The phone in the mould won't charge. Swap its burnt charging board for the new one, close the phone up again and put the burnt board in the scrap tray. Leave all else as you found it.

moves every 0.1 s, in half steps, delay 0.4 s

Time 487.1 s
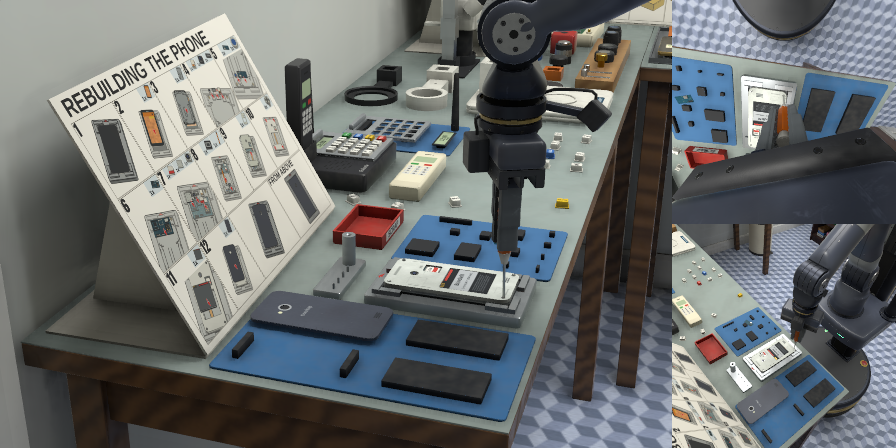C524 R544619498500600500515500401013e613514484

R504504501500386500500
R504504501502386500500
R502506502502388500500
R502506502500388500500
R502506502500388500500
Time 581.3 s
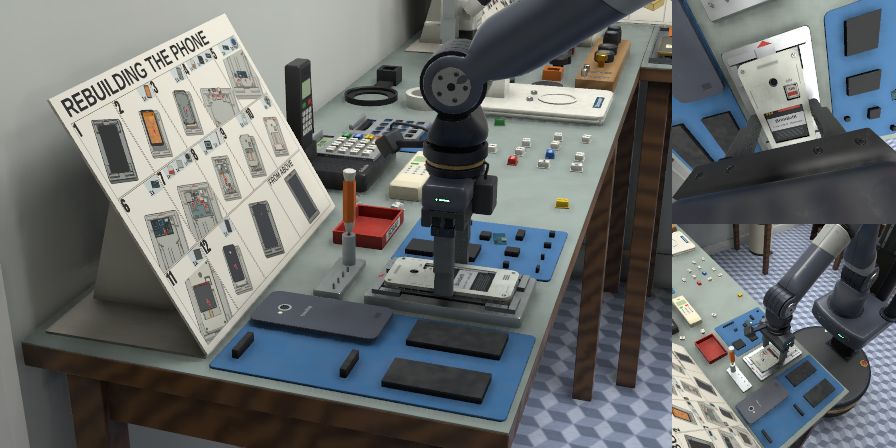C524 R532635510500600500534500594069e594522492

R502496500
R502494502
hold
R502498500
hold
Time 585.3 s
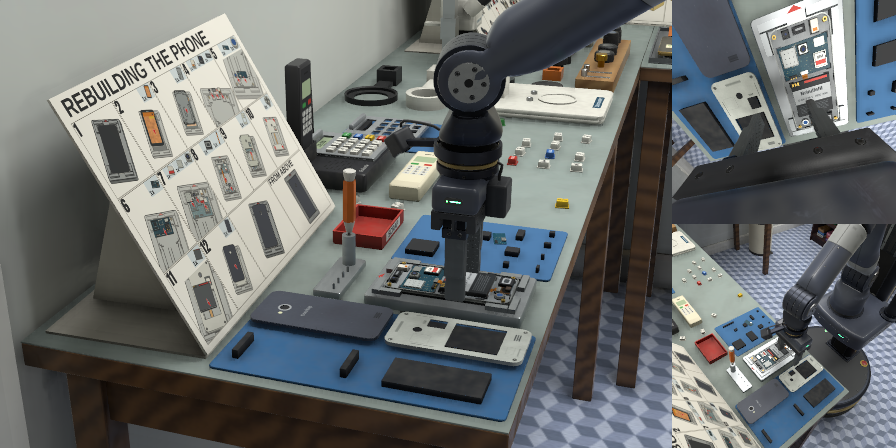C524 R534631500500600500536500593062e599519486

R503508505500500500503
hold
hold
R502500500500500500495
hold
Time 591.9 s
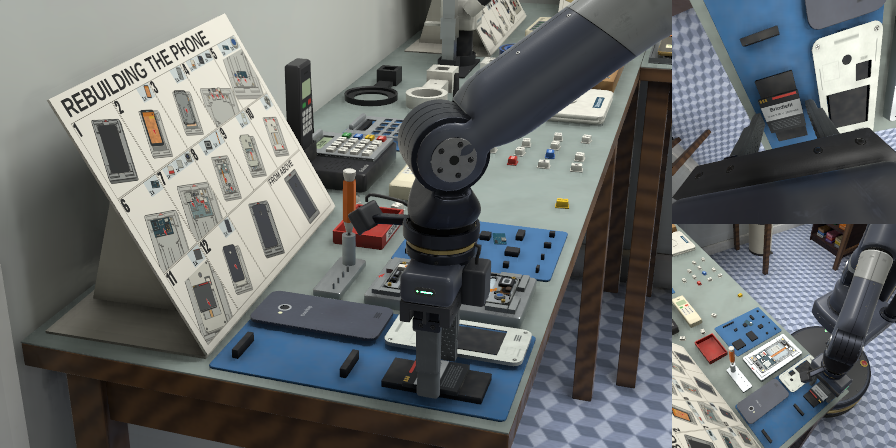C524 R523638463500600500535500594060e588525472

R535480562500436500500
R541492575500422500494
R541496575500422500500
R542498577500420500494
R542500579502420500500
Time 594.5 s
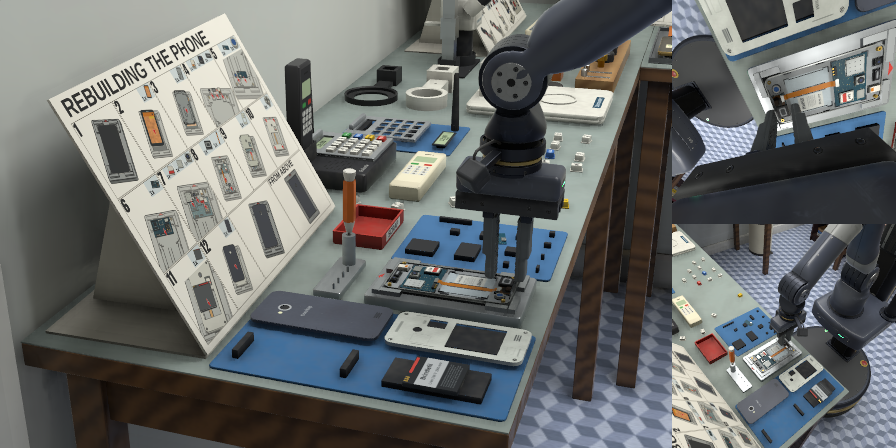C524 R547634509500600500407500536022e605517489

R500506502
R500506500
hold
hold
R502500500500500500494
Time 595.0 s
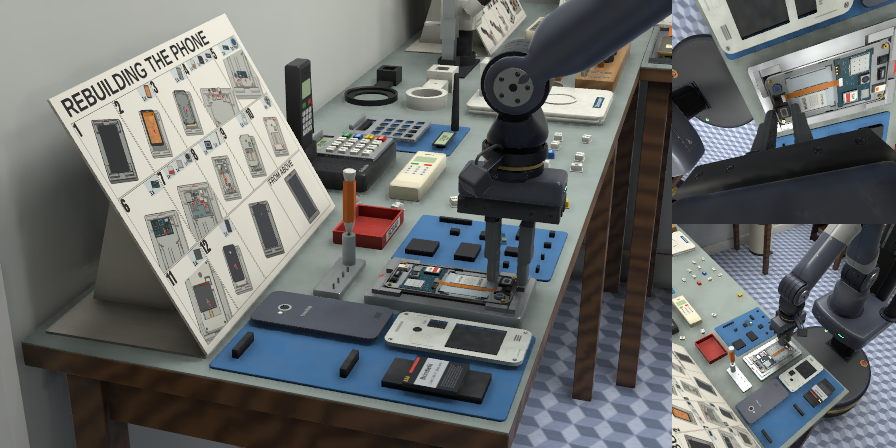C524 R548635509500600500407500536022e605517490

hold
R502500500500500500494
R500500502500500500494
hold
R502500500498500500494
hold
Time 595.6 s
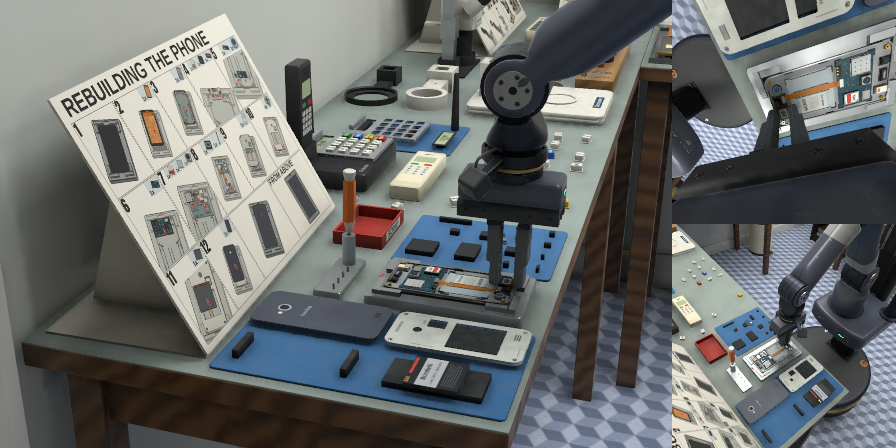C524 R548636509500600500407500536016e604517490

R504500499
R506500499
R506498499
R506496499
R504496499
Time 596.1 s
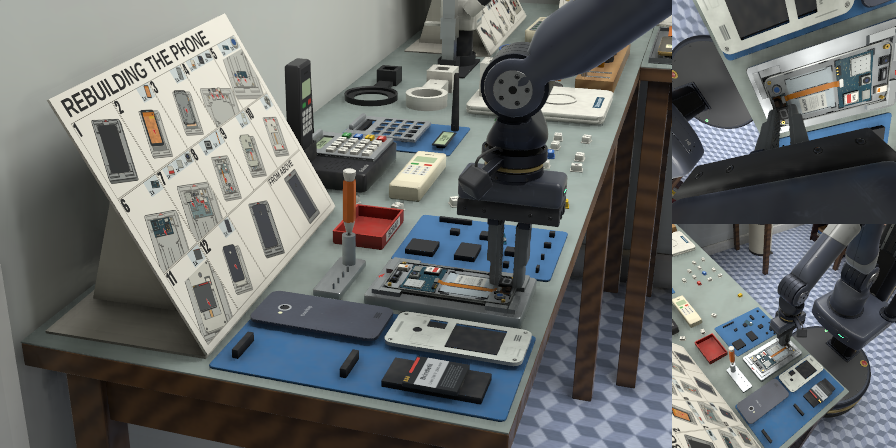C524 R548636509500600500407500536015e604517490

R502494500
R500494500
R498492500
R496490503
R498490502
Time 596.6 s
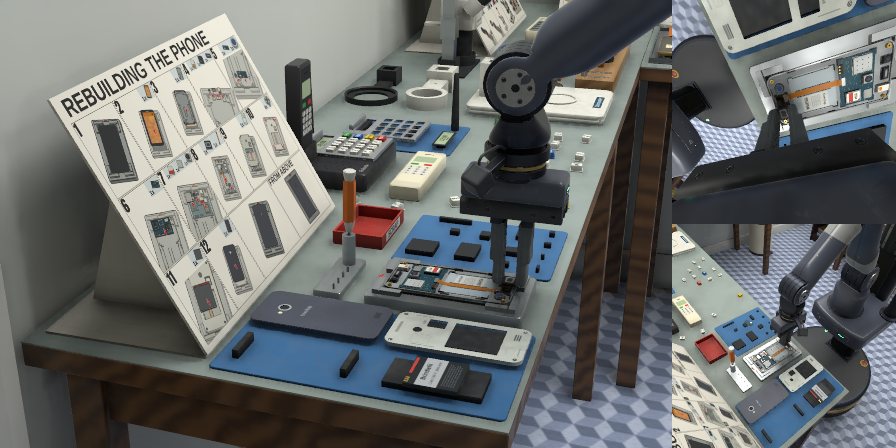C524 R548635509500600500407500536015e605517490

hold
hold
hold
R502490512
R505480526
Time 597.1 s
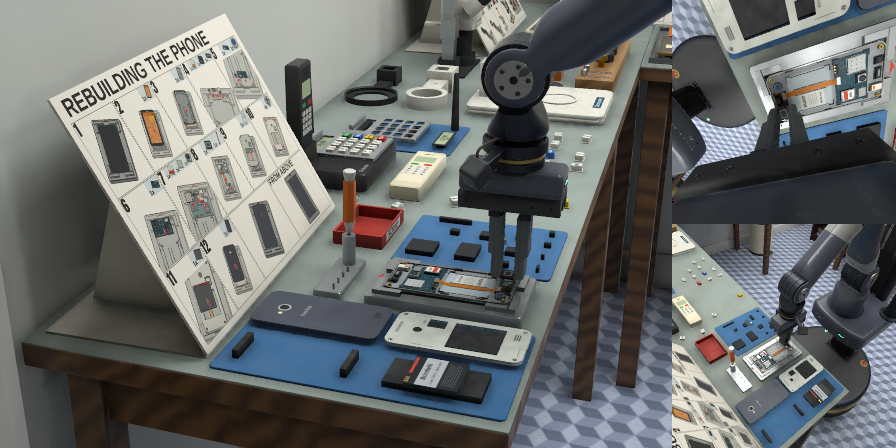C524 R548633509500600500407500536015e606516489

R510484553
R517496578
R521502588
R521502584
R518508570
R517518554
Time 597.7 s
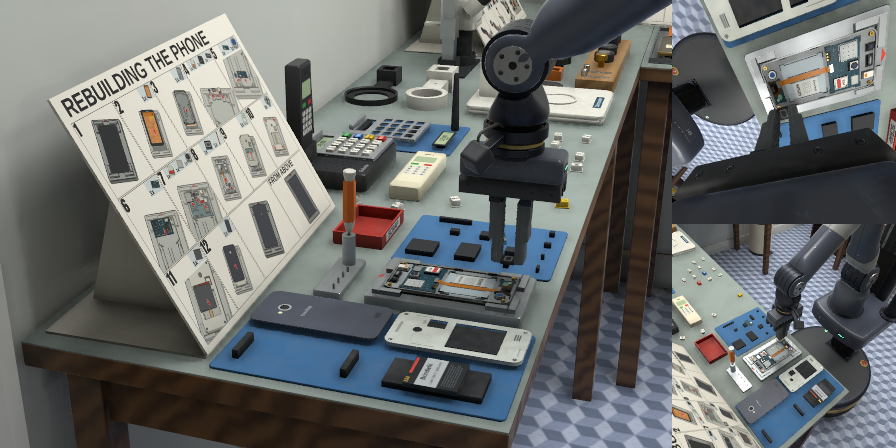C524 R549630515500600499407500536015e608516491

R511524533
R505528513
R501520504
R500510500
R500504500
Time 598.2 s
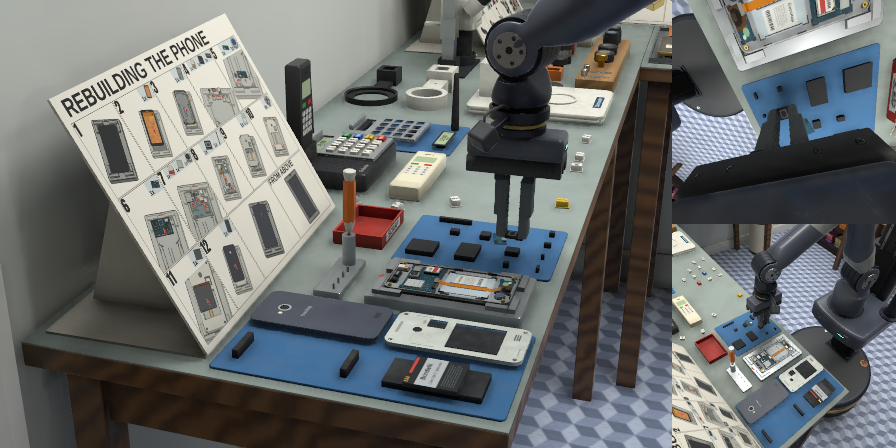C524 R554633535500600499407500536015e606518500

R502502500500500500515
R502502500500500500507
hold
hold
hold
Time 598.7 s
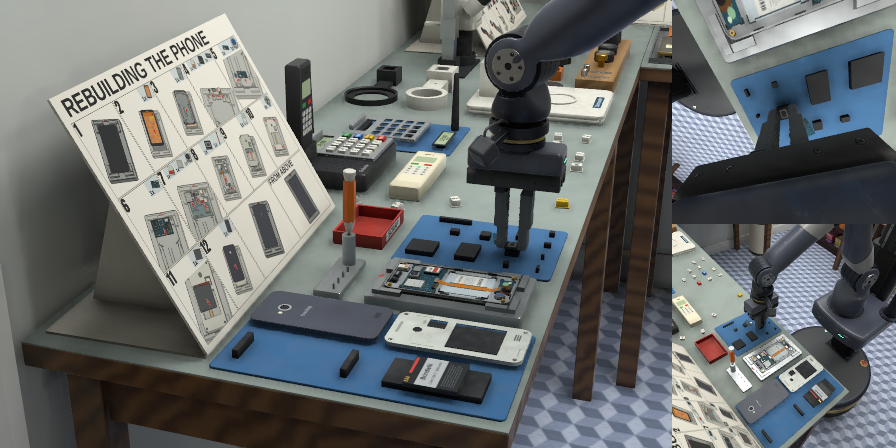C524 R554637537500600500407500536015e604520502

hold
R500498500
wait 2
R495476495
R487458484500500502495
R462464463
R440484443502500502495
R427496431503500504500
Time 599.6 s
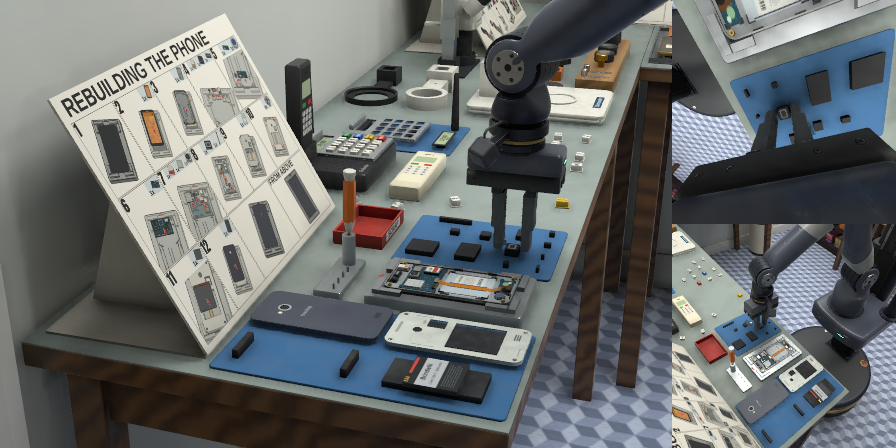C524 R554637537500600499407500536022e603520502

R429498428
R434500436
R444502446499500504497
R460506461499500504506
R475510474
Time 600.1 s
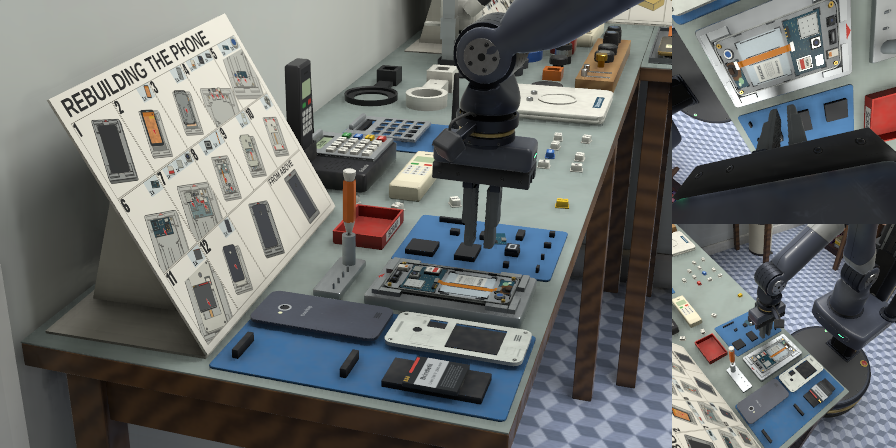C524 R540631523498600501407498536012e602519496

R487510488
R497508495
R500502500
hold
hold
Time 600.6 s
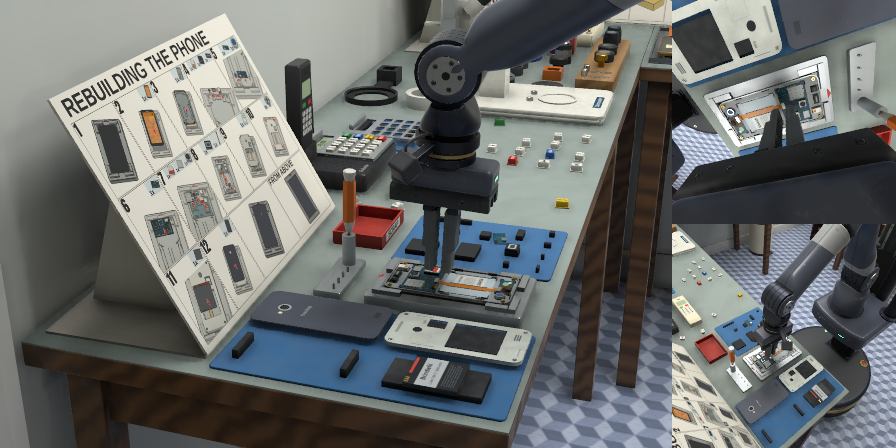C524 R528633512496600501407496536008e595522492

hold
R502504502
R502508502
R502510502
R502508500
R502504500
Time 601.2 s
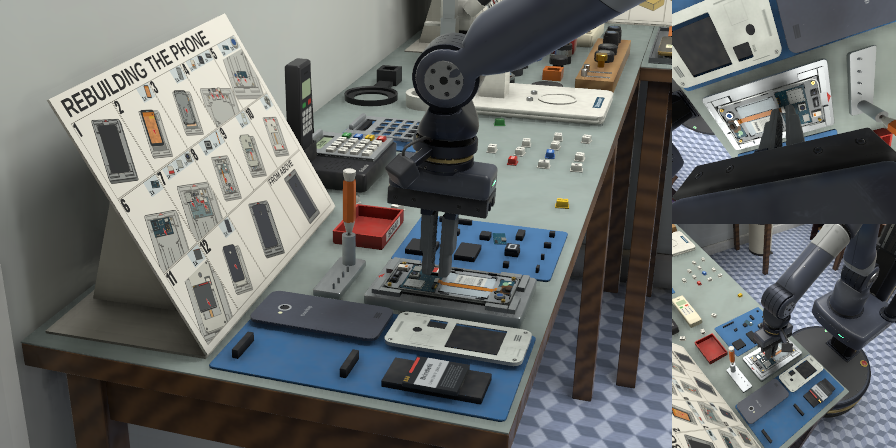C524 R528633512496600501407496536008e594522492

R502502500
R502502500500500500497
hold
R502500500500500500497
hold
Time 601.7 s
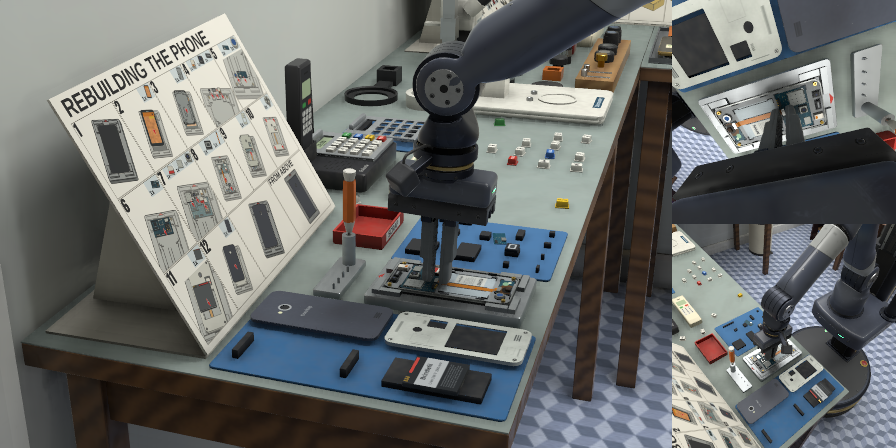C524 R528636512496600501407496536008e593523492

hold
R502502502499500494504
R502504502496500489500
R500504502495500487500
R500504502495500487500
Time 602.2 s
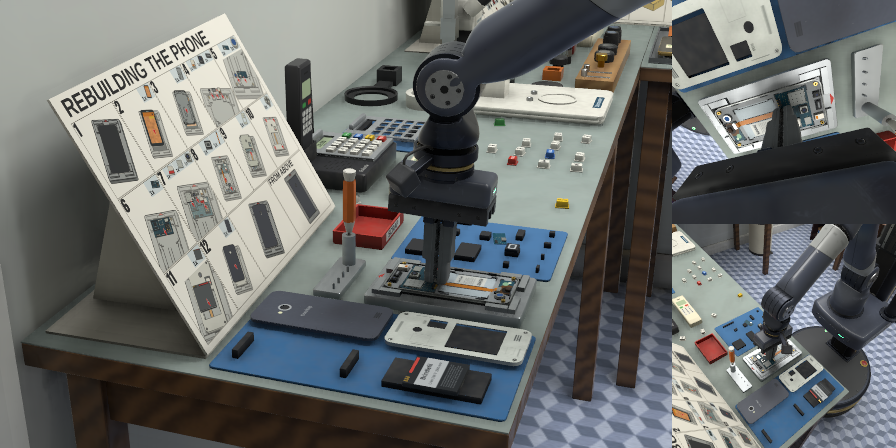C524 R528636512496600501407496536003e593523492

R500504500496500489500
R502504500496500489500
R502504500
hold
hold
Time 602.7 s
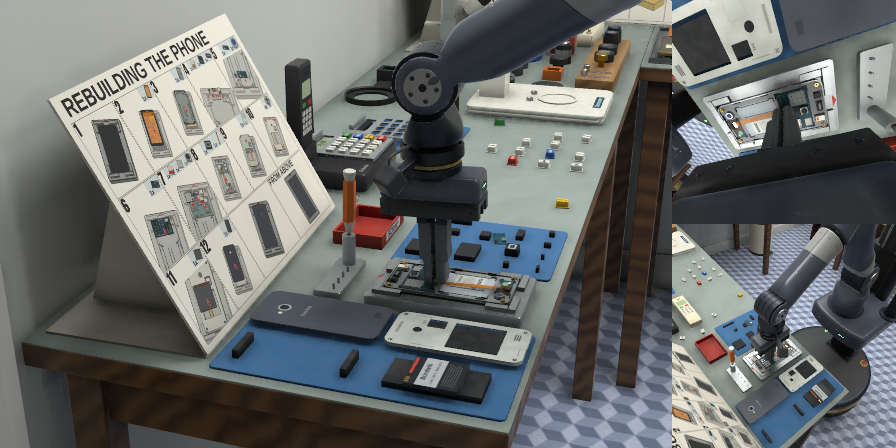C524 R528636512506600497407507536003e589525494

R502502500
R502500500500500502500
R504498499503500505500
R504494499504500509500
R502490500504500511500
R501486504505500513500
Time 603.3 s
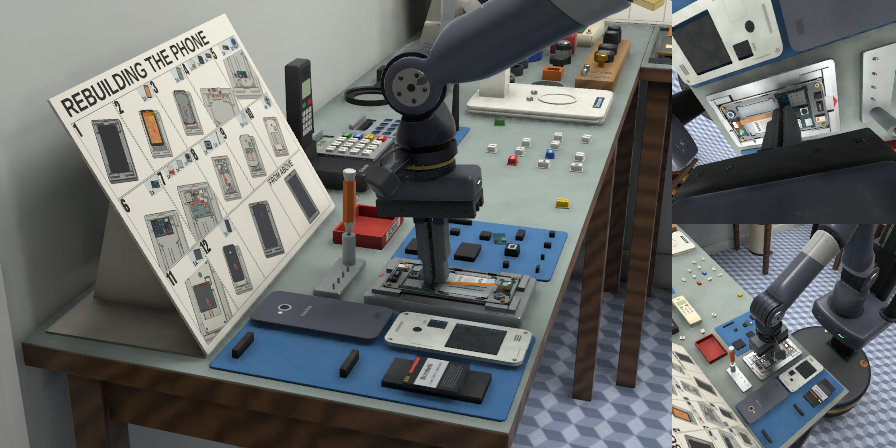C524 R528636512510599496407510536003e587527494

R503480514
R504474530
R505482554
R507492574
R506500584
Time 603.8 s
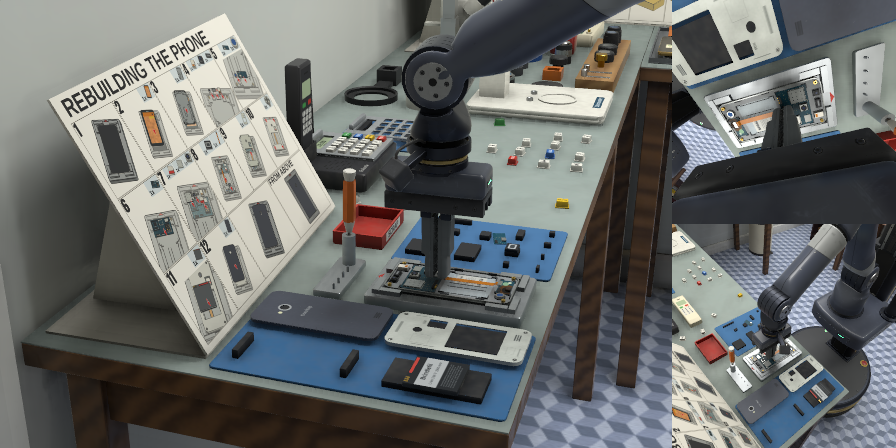C524 R528634512500600500407500536003e591523493

R507502586
R509506576
R508512560
R505520536
R505526515
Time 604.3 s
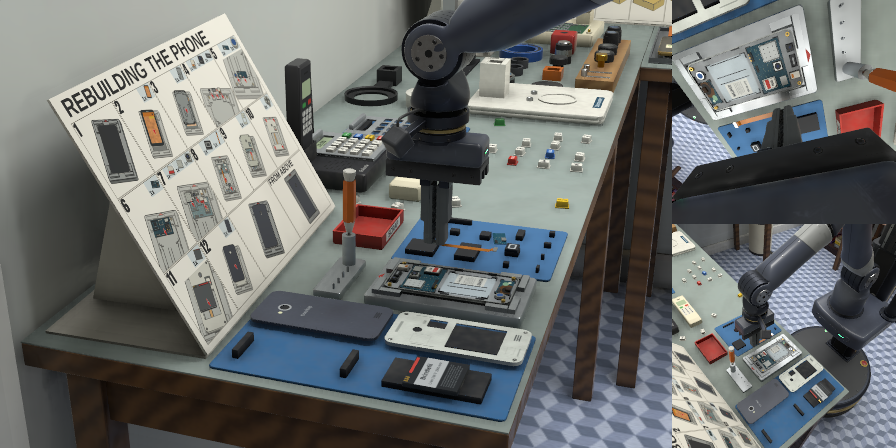C524 R529631530500600499407500536003e593524499

R505520503
R502512500
R500506500
R500504500
hold
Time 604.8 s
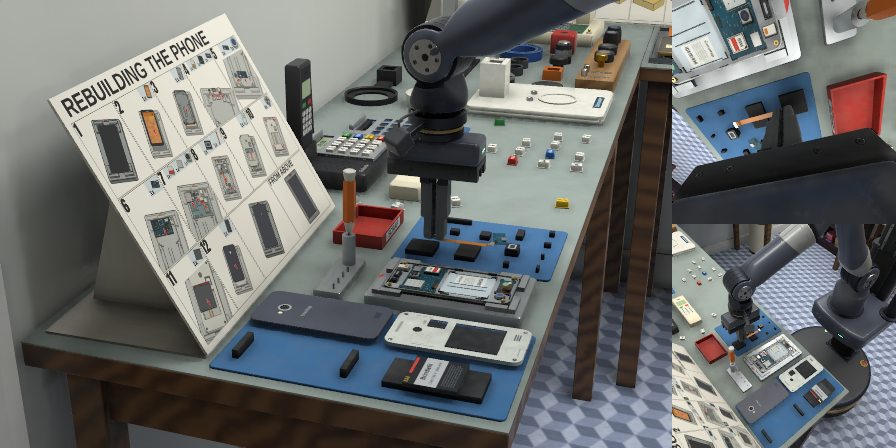C524 R531636541500600500407500536003e590528506

hold
hold
R502498500500500502514
R502498500500500502506
hold
hold
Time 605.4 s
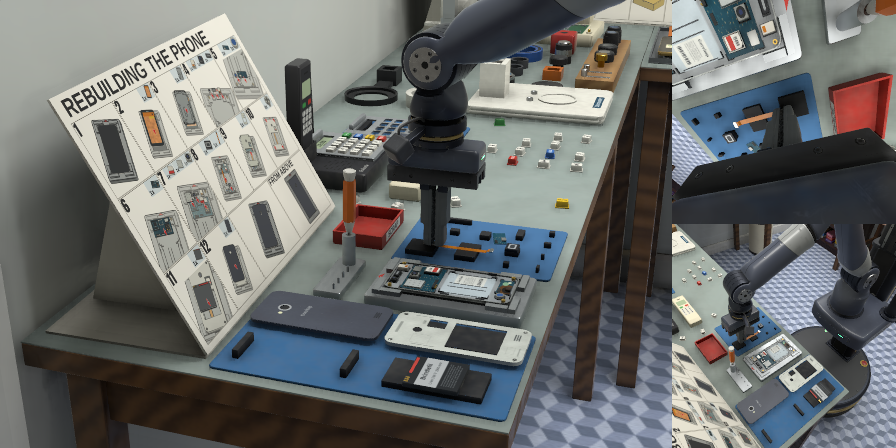C524 R531637541500600500407500536003e589528507

hold
R502498500
R502494500
R502490500
R502492500
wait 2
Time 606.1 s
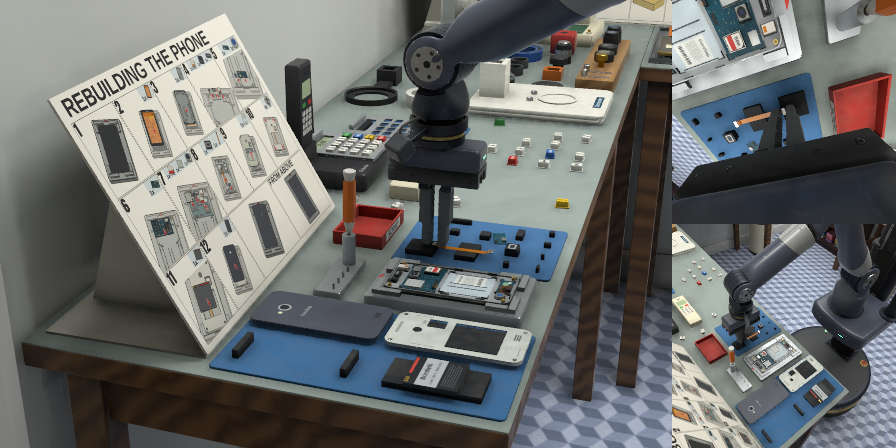C524 R531637541500600500407500536009e590528506

R503480493500500500505
R507464484
R519468460500500500497
R530486433
R537494419
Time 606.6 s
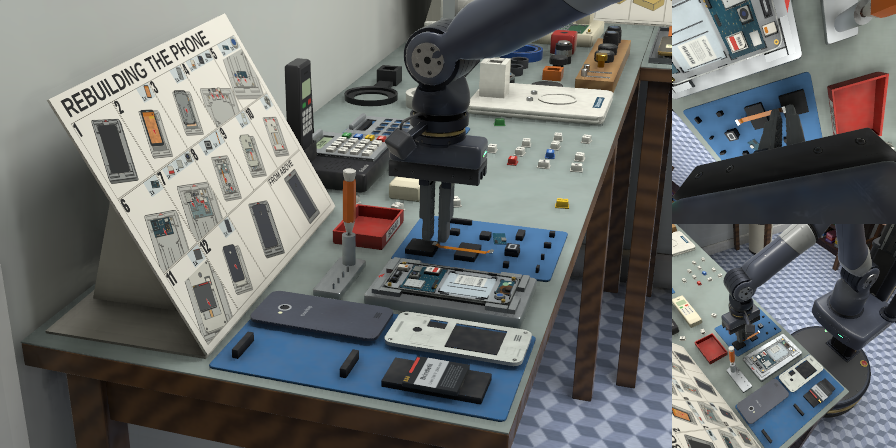C524 R531636541500600500407500536009e590528506

R540498415
R539500417
R537502421
R533500430
R528500444
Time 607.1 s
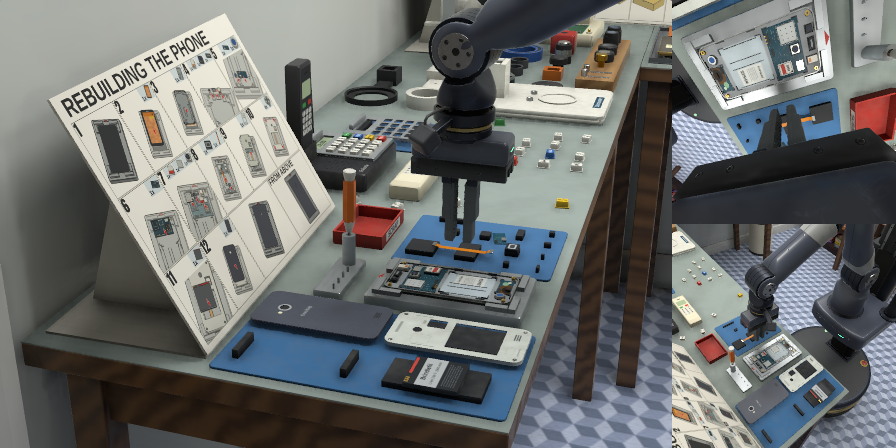C524 R538630525500600500407500536011e598521498

R521508463
R514516479
R506516491
R502510498
hold
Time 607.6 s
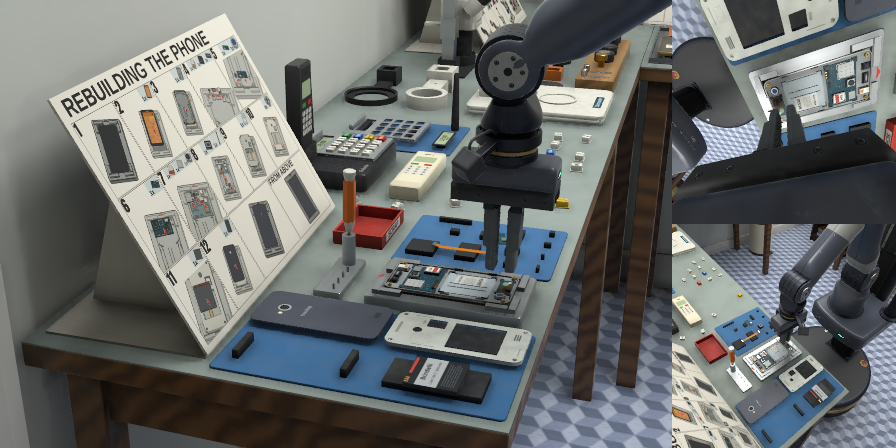C524 R546631507500600500407499536011e606516489

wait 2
R500502500
R500506500
R502508500
R502506500
R502504500
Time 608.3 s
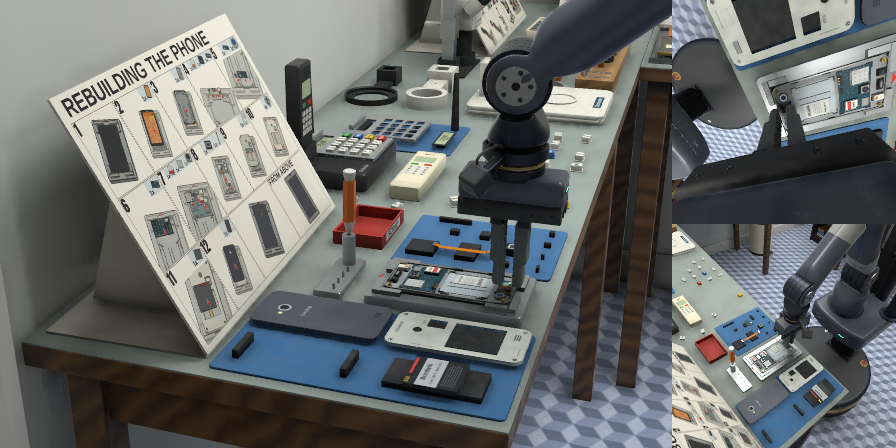C524 R547634505500600500407500536011e606516488

R502504500
hold
hold
R502500500500500500497
hold
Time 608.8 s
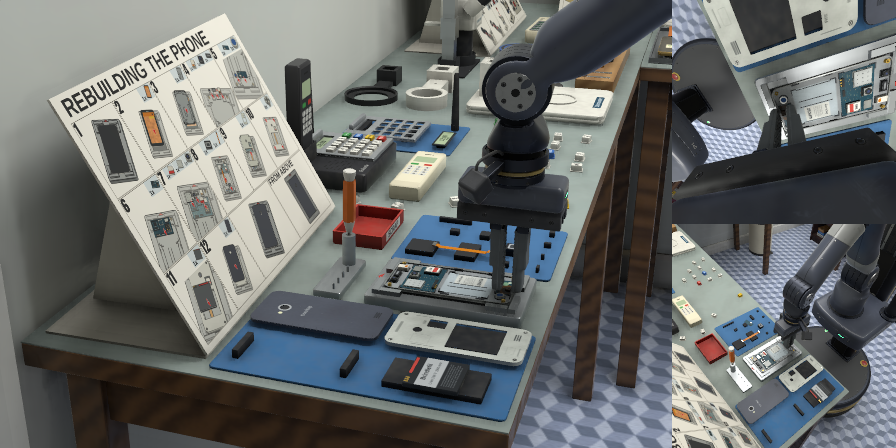C524 R547635505500600500407500536011e605517488

hold
R500500502500500500497
hold
hold
R502498500500500500507
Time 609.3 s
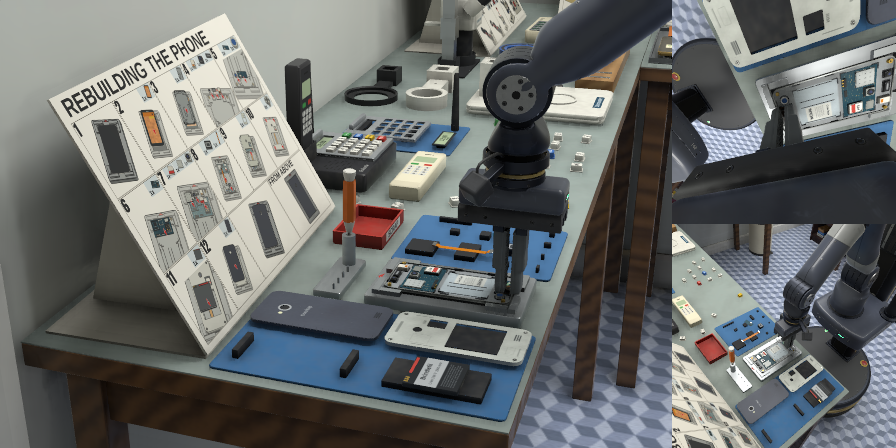C524 R547636505500600500407500536006e604517488

hold
hold
hold
hold
hold
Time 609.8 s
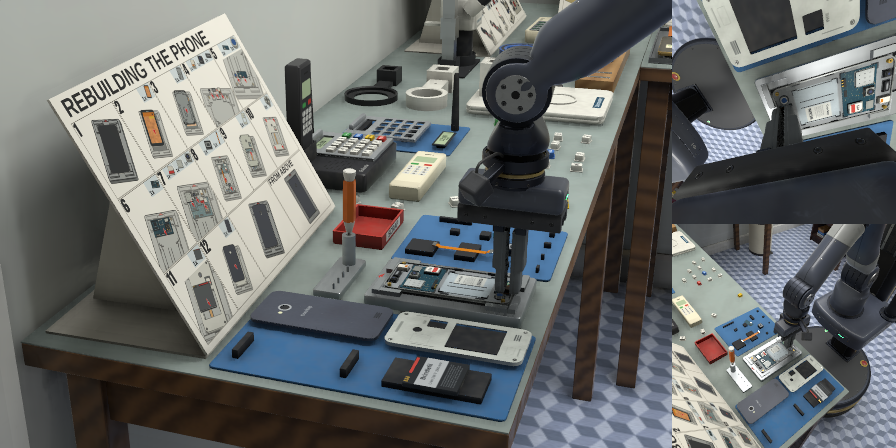C524 R547636505500600500407500536005e604517488

hold
R500496500
R502494502
R502488502
R501474504
R494460509
R476464533
R459478559
R448490576
